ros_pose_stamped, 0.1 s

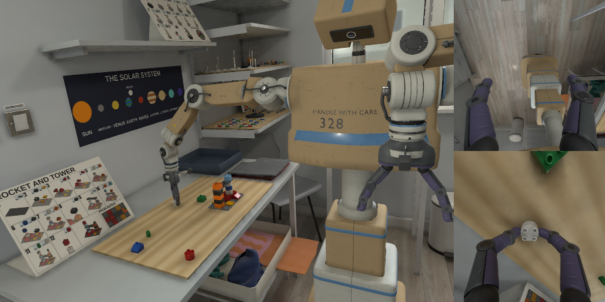R 57 -739 31, 0 0 -100, 66 75 0, 27, tips 0 -22 146, 0 22 146. L 391 120 280, 0 0 -100, 0 -100 0, 126, tips 0 75 146, 0 -74 147. Base. Camera 1032 101 591, -84 -48 -27, -47 88 -10
right_pose: {position: {x: 0.0572, y: -0.7389, z: 0.0305}, orientation: {x: 0.352, y: 0.936, z: -0.001, w: 0.003}}
right_gripper: {position: 0.0270}
right_thumb: {thumb_x: 0.0000, thumb_y: -0.0216, thumb_z: 0.1462}
right_index: {index_x: 0.0000, index_y: 0.0219, index_z: 0.1464}
left_pose: {position: {x: 0.3909, y: 0.1200, z: 0.2798}, orientation: {x: -1.000, y: 0.000, z: 0.001, w: 0.001}}
left_gripper: {position: 0.1261}
left_thumb: {thumb_x: 0.0000, thumb_y: 0.0746, thumb_z: 0.1460}
left_index: {index_x: 0.0000, index_y: -0.0741, index_z: 0.1465}
base: {forward: 0.0000, left: 0.0000, turn_left: 0.000}

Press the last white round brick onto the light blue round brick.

right_pose: {position: {x: 0.0570, y: -0.7389, z: 0.0307}, orientation: {x: 0.352, y: 0.936, z: -0.002, w: 0.003}}
right_gripper: {position: 0.0120}
right_thumb: {thumb_x: 0.0000, thumb_y: -0.0122, thumb_z: 0.1426}
right_index: {index_x: 0.0000, index_y: 0.0082, index_z: 0.1423}
left_pose: {position: {x: 0.3907, y: 0.1202, z: 0.2799}, orientation: {x: -1.000, y: 0.000, z: 0.001, w: 0.001}}
base: {forward: 0.0002, left: 0.0000, turn_left: 0.000}
